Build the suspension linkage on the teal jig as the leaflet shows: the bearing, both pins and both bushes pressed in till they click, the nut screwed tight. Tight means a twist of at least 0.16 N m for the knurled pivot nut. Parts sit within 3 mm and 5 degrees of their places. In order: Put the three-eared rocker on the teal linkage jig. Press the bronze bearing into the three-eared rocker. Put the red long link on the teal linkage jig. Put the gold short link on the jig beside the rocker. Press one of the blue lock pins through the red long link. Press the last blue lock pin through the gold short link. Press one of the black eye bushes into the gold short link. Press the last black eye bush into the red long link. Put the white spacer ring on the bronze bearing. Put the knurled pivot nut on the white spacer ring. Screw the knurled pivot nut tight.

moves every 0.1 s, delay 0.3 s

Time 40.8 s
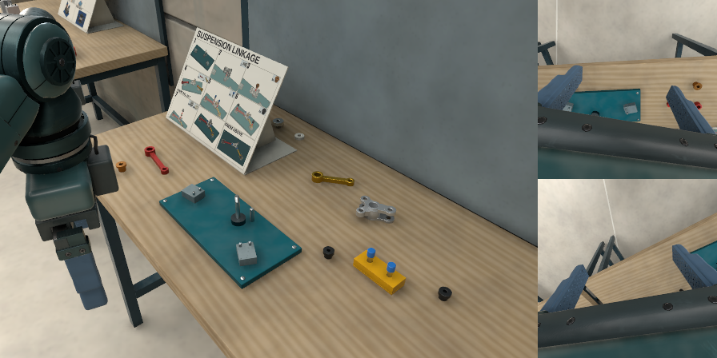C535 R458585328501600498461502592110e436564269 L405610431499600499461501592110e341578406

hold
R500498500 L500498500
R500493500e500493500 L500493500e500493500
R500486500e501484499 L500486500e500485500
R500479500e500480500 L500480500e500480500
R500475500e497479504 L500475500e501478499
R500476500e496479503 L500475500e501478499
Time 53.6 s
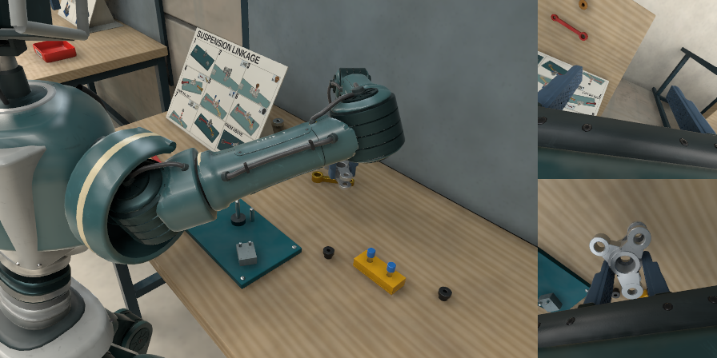C535 R535643454497600500599503512035e534569382 L372577536500600499420501559110e329545482

R485496500500517500500
R486497500500517500500
R487498500500518500500
R486499500500518500500
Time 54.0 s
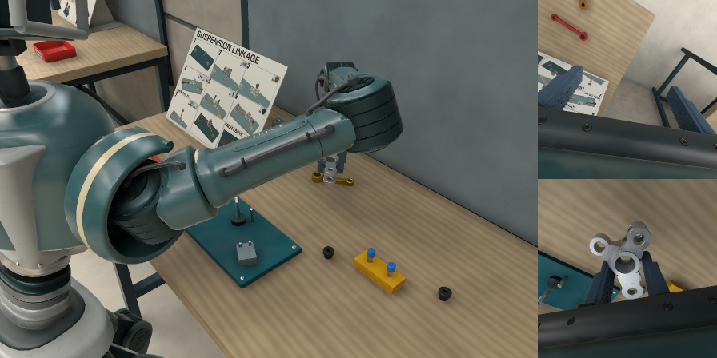C535 R528641456498600500599502484035e533566383 L372577536500600499420501559110e329545482

R486499501500518500500e501503499
R486499500500518500500
R486500499500517500500
R485500499500517500500
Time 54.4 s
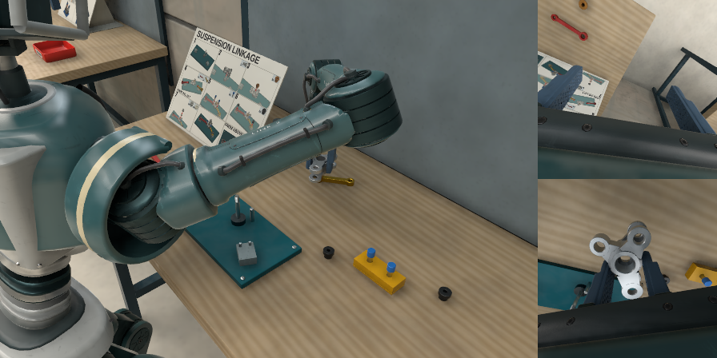C535 R522640457498600501591502458035e533566383 L372577536500600499420501559110e329545482

R485500500500518500500
R486500500500518500500
R486500499500518500500
R486499499500518500500
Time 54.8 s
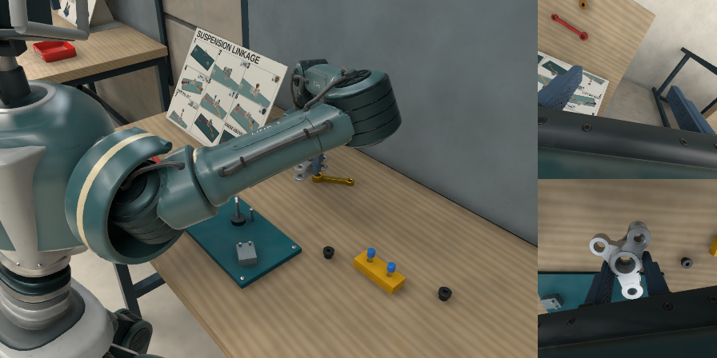C535 R516640458498600502576502435035e532564384 L372577536500600499420501559110e329545482

R486498500500517500500
R486499500500517500500
R486501500500518501500e495492505
R486500500500518501500e495492505
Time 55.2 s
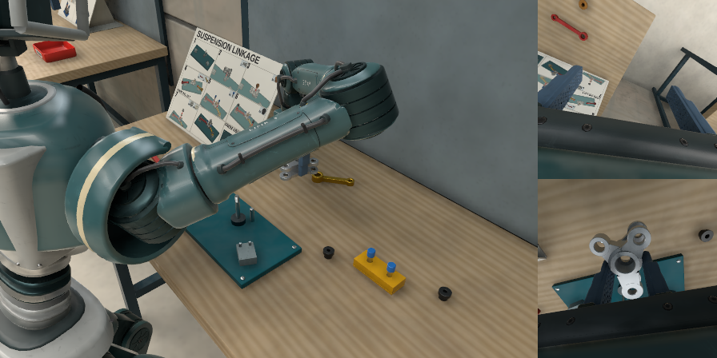C535 R511640459499600502555502417035e531562385 L372577536500600499420501559110e329545482

R485499500500518500500
R485499499500518500500
R486500499500517500500
R486500500500517500500
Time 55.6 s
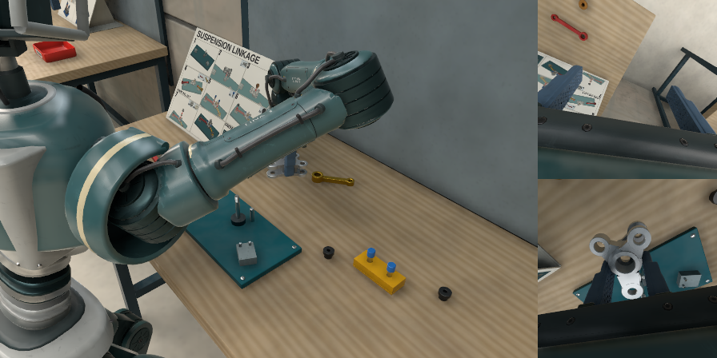C535 R506640459499600502530502405035e529559387 L372577536500600499420501559110e329545482

R486500500500518500500
R486500500500518500500
R485499500500518500500
R485499499500518500500
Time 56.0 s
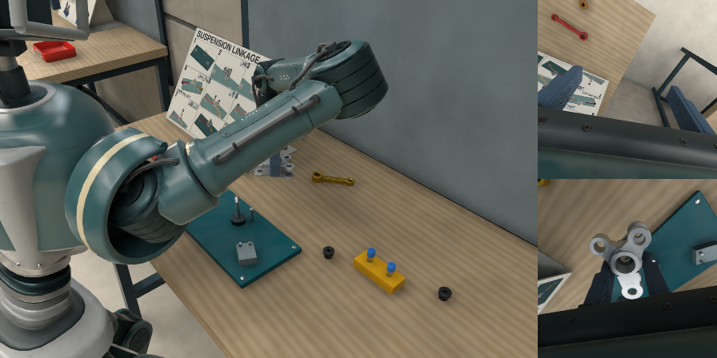C535 R501640459500600502503502400035e527557389 L372577536500600499420501559110e329545482

R485499499500517500500
R486499499500517500500
R486499499500518500500
R486500499500518500500e491490507
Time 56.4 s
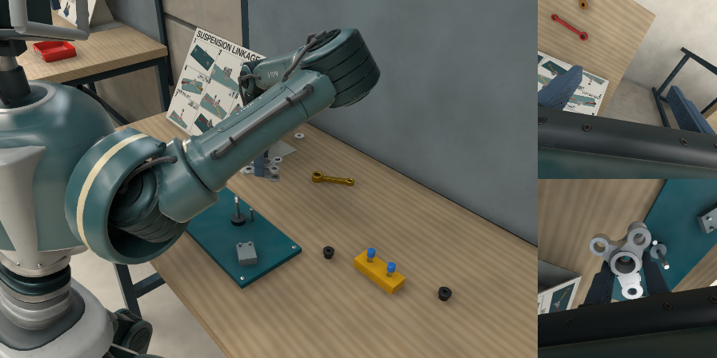C535 R496640459501600502475503403035e524554392 L372577536500600499420501559110e329545482

R486500499500517501500e489490508
R489500500500513501500e493494506
R492500500500509500500e496497504
R496500500500505500500
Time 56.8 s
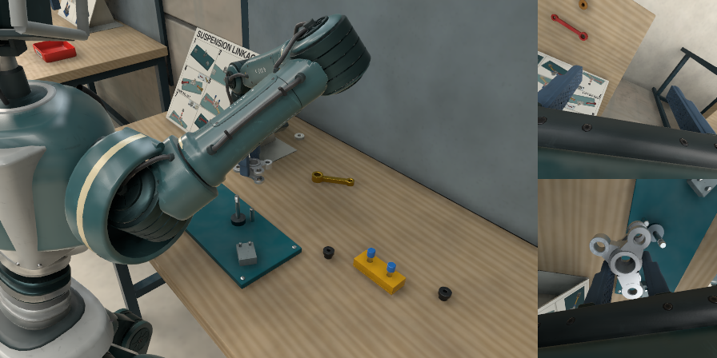C535 R491640459502600502453503412035e521551394 L372577536500600499420501559110e329545482

hold
hold
R498502496
R496504492
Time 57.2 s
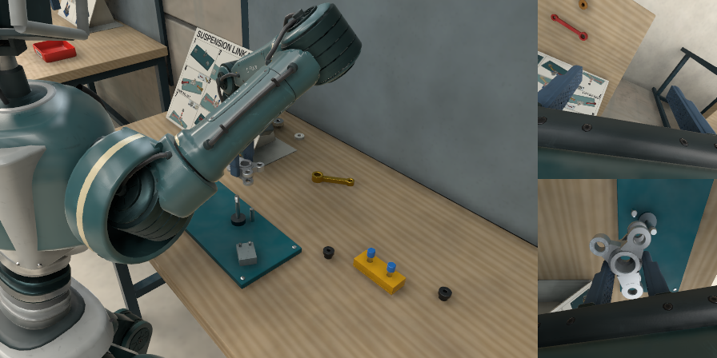C535 R488640458501600502440502420035e519549396 L372577536500600499420501559110e329545482

R495506489
R494507486
R493508485
R494508486500499500500
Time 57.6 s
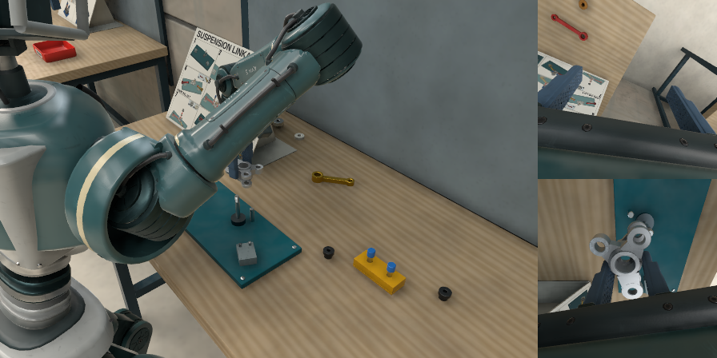C535 R487641456501600502440502420035e519548396 L372577536500600499420501559110e329545482

R496508490
R497507493
hold
hold
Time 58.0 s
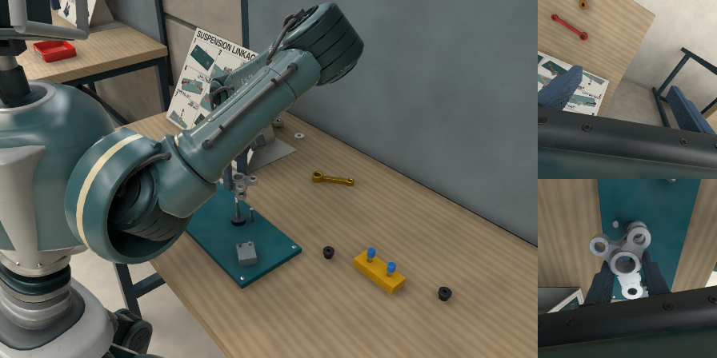C535 R485645450501600502441503419035e520548394 L372577536500600499420501559110e329545482

hold
R499501499
R499502499
R499502499
R500503499
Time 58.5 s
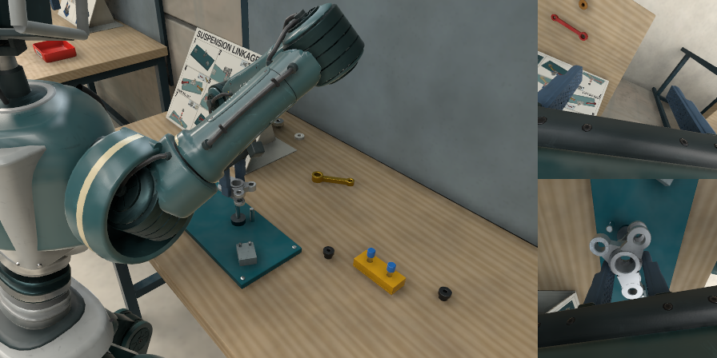C535 R484646448501600502441502419035e520548395 L372577536500600499420501559110e329545482

R500503499
R500503499
R500504500
R500504500
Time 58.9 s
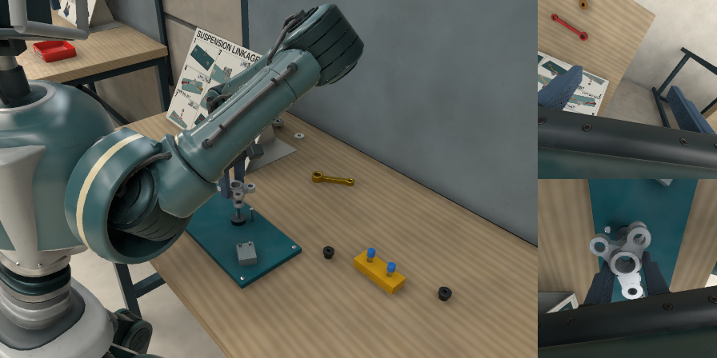C535 R484648448501600502441502419035e520549395 L372577536500600499420501559110e329545482

hold
R500501500
hold
hold
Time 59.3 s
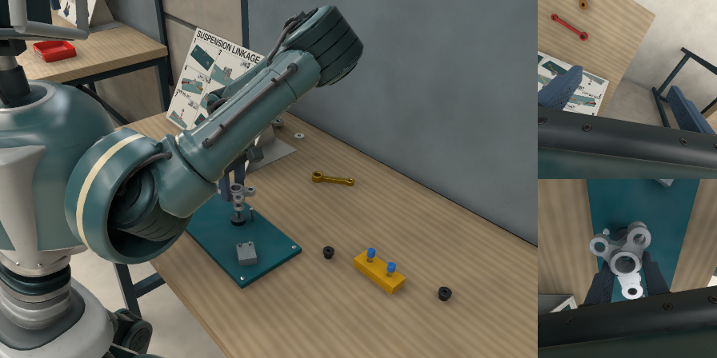C535 R484649448501600502441502419035e520549396 L372577536500600499420501559110e329545482

hold
R500501500
R501503501
R501504501
R500504500
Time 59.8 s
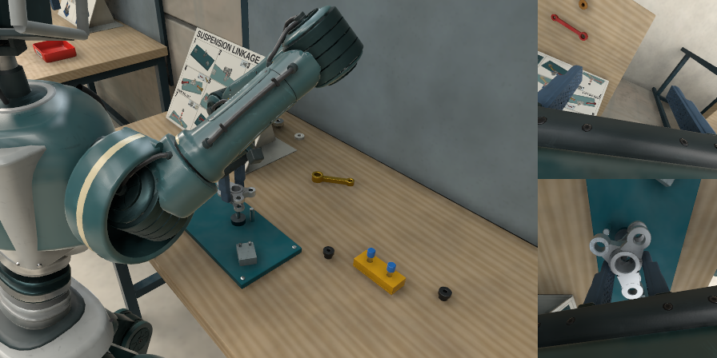C535 R484650448501600502441502419035e520549396 L372577536500600499420501559110e329545482

R500505500
R500505500
R500505500
R500505500
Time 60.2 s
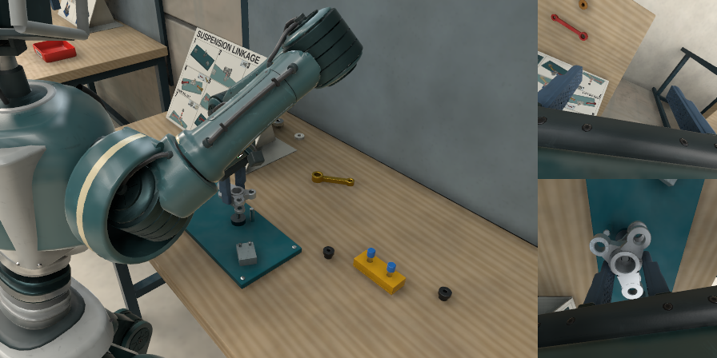C535 R484652448501600502441502419035e520551398 L372577536500600499420501559110e329545482

R500505500
R500505500
R500505500
R500506500
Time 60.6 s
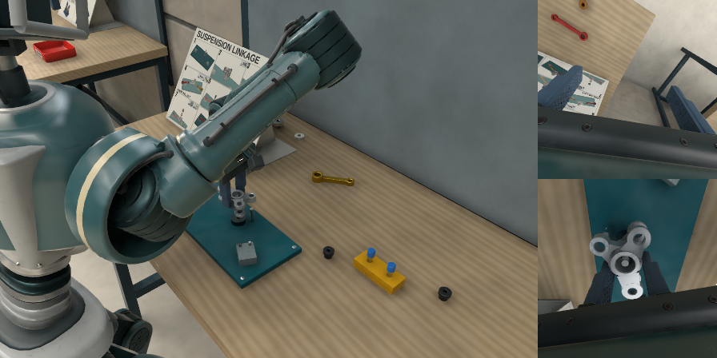C535 R484654448501600502441502419035e520551399 L372577536500600499420501559110e329545482

R500505500
R500504500
R499504500e495497504
R499503500e494496505
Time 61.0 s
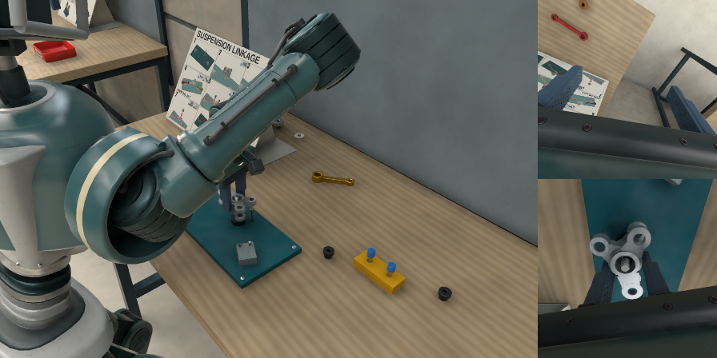C535 R484657448501600502441502419035e520553400 L372577536500600499420501559110e329545482

hold
hold
hold
R500501500
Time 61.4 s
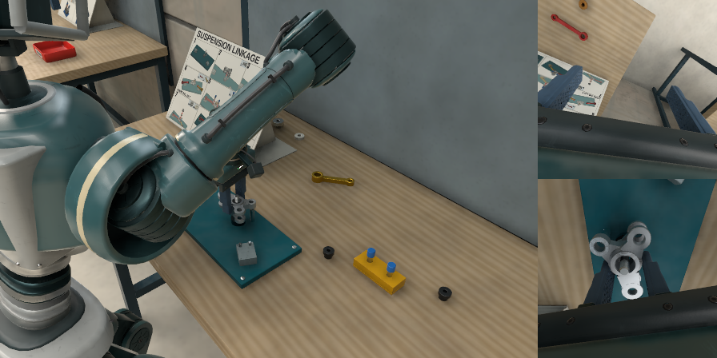C535 R484658448501600502441502419035e518552402 L372577536500600499420501559110e329545482

R500502500
R500503499e495497504
R501504499e493495505
R500504500e494497505
R500504500e495498505
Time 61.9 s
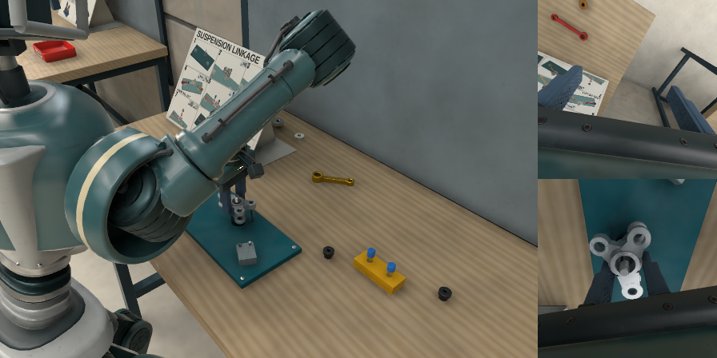C535 R484659448501600502441502419035e518552403 L372577536500600499420501559110e329545482

R500504500e494497505
R500504500e494497505
R499504500e494498505
R500504500e495498505
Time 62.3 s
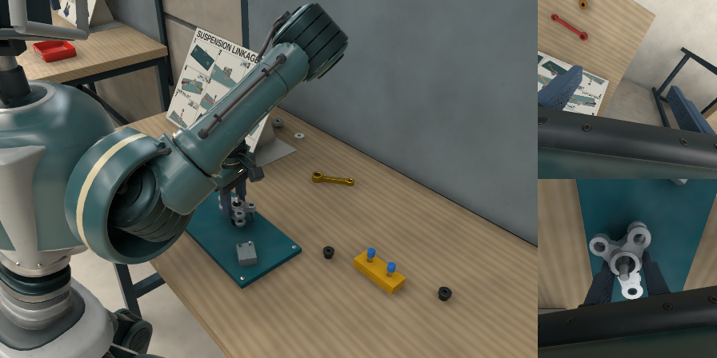C535 R484661448501600502441502419035e515550405 L372577536500600499420501559110e329545482

R500504500e496499505
R500503500e496499504
R500504500e496500504
R500505500
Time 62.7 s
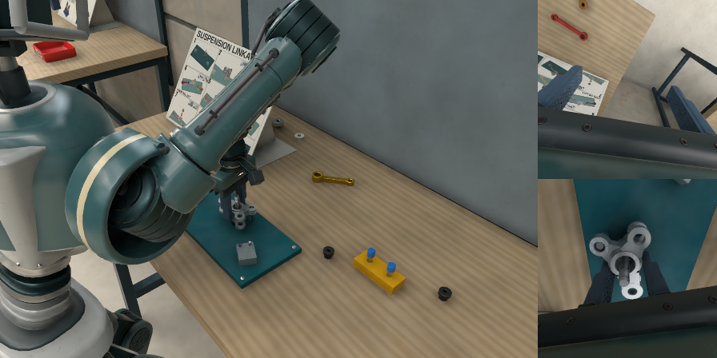C535 R484663448501600502441502419035e513549407 L372577536500600499420501559110e329545482

hold
hold
R500502500
R500501500500500500514
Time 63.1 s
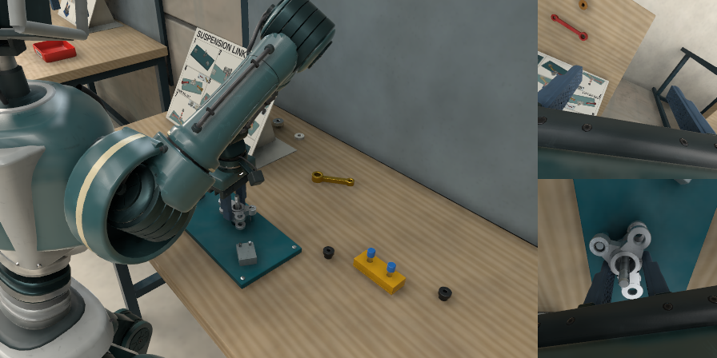C535 R484663448502600502441502419035e512549407 L372577536500600499420501559110e329545482

R500500500500500500513
hold
hold
R500499500
R500493500
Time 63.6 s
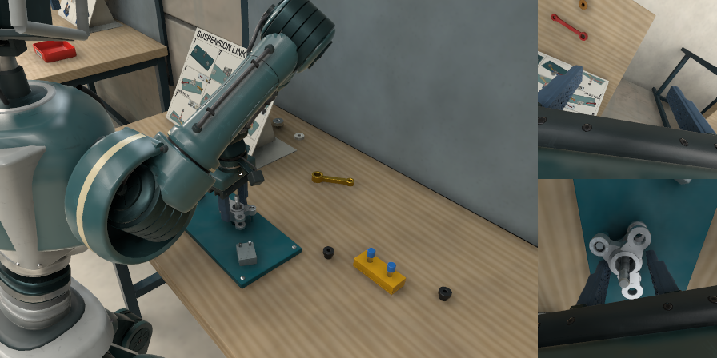C535 R484663448501600502441502419048e512549407 L372577536500600499420501559110e329545482

R500486500
R500480500
R500476500
R500474500
R500474500
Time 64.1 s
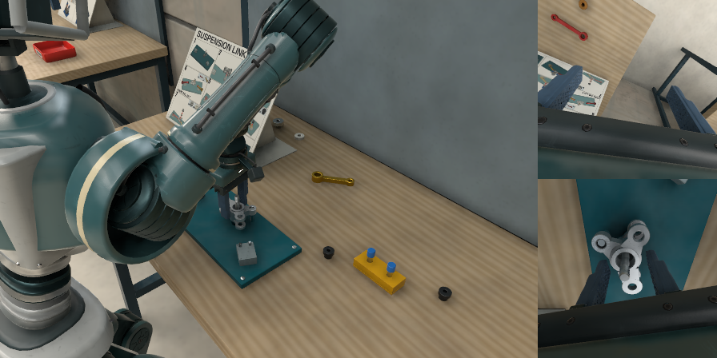C535 R484658448502600502441502419048e513546403 L372577536500600499420501559110e329545482

R500480500
R500487500
hold
hold
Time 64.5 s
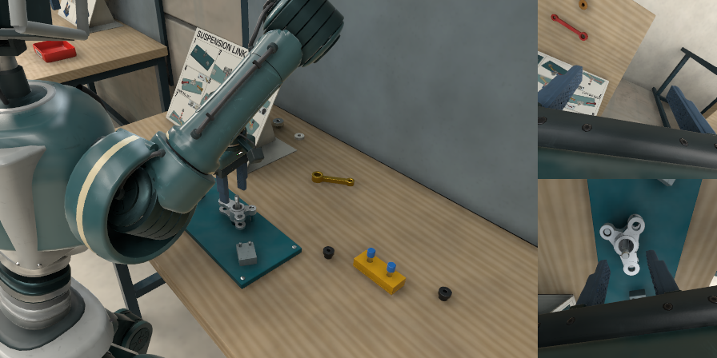C535 R484647448501600502441503419048e513542396 L372577536500600499420501559110e329545482

R500500500
hold
R501500501
R509499506500499500500
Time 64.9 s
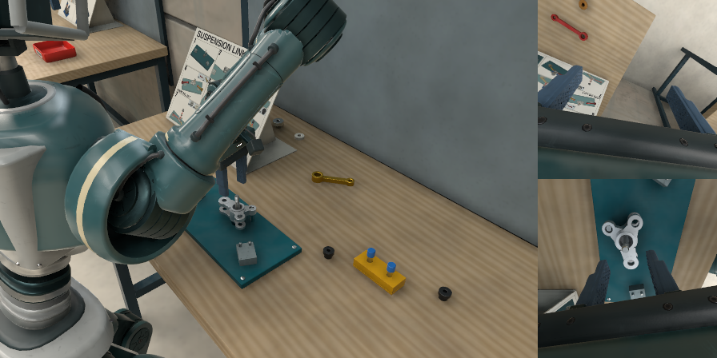C535 R484645448501600502441502419048e513541395 L372577536500600499420501559110e329545482

R520498512500497500500
R531497519500495500500
R539496525500493500500e522525496
R541496527500492500500e528536495
R542499526500493500500e524537498
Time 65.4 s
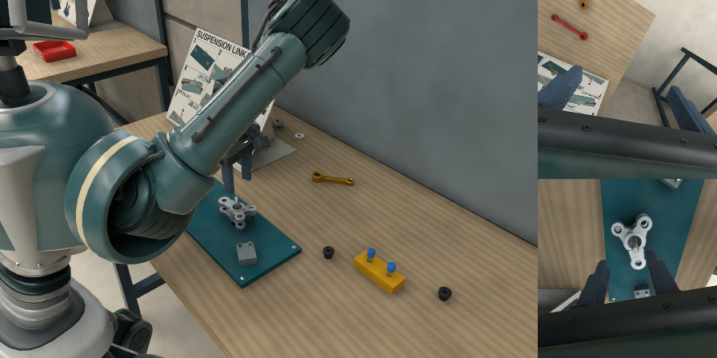C535 R490644452501600502444502417048e517544394 L372577536500600499420501559110e329545482

R541501527500494499500e513528506
R539503527500493499500
R539508527500492499500
R538513527501493500500
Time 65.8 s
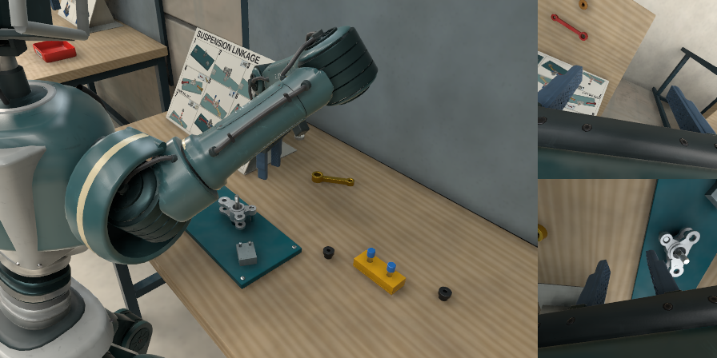C535 R508643464501600502453502412048e527559394 L372577536500600499420501559110e329545482

R537517527501493500500
R537519527501492499500
R537519527501492499500
R535518525501493499500
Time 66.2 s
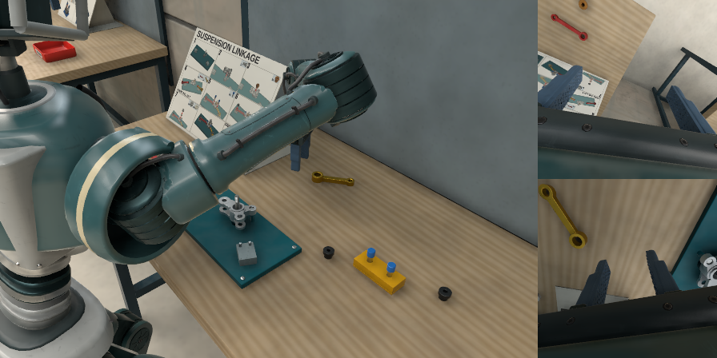C535 R524647476500600502463502407048e527569402 L372577536500600499420501559110e329545482

R528514520500494499500
R519509515501496499500
R509505508501498499500
hold
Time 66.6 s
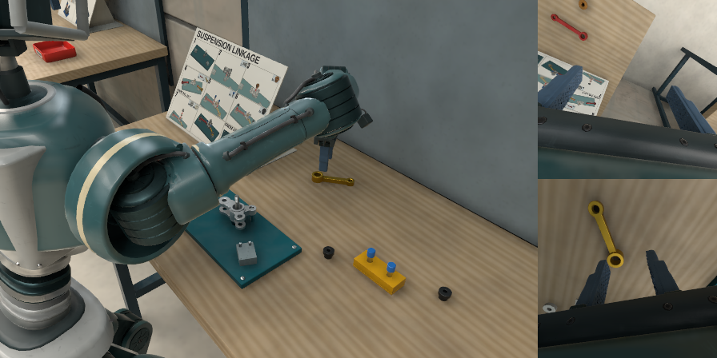C535 R540655487500600502474501404048e523581413 L372577536500600499420501559110e329545482

hold
hold
hold
L499501500
